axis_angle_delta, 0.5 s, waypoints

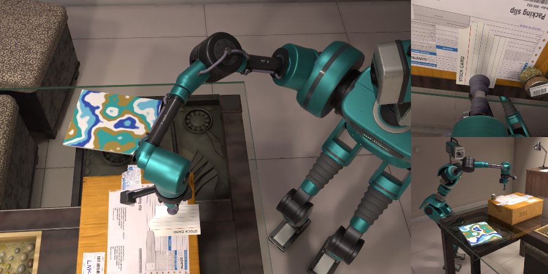R 552 -253 187, 0 0 -100, -38 -92 0, 40. Camera 846 44 1158, -43 -32 -85, -65 76 4

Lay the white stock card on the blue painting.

position: 0.1 -0.2 -4.8; rotation: 0.37 -0.93 -0.03 0.1
